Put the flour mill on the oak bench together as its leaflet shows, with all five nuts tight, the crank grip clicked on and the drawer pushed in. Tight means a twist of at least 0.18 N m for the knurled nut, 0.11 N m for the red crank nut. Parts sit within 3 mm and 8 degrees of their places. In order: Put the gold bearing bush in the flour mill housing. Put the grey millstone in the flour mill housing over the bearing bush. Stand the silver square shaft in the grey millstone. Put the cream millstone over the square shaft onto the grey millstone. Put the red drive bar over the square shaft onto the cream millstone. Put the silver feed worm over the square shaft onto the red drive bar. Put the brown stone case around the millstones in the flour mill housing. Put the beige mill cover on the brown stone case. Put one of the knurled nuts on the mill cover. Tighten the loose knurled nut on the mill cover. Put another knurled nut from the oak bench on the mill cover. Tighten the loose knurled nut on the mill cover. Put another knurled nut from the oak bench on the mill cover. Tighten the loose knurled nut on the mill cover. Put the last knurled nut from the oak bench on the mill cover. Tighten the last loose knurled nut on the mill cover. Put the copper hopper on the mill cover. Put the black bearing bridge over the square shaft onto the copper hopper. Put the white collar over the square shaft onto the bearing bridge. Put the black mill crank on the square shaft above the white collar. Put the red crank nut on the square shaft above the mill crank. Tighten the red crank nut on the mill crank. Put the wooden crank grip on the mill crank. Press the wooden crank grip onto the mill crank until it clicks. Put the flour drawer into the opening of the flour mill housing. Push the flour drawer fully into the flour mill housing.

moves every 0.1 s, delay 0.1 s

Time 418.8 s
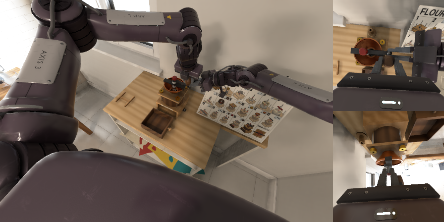C556 R532615376429557541450500413010e606552276 L529606371519593533586500450032e446529330 E520556

hold
hold
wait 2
L502500503
L505501508
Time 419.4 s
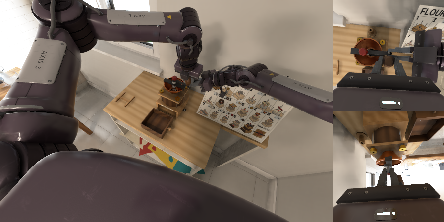C556 R532615376429557541450500414010e606552276 L530606371518593532586500450032e447529330 E520556

L507502511
L507505511
L505508507
L501510503501499499500
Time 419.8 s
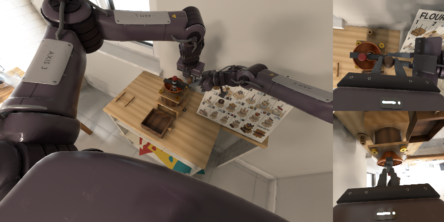C556 R533616376430558542449500414010e606552276 L532607375518593532586500449032e449529330 E520556

L499511501
L499512501
hold
hold
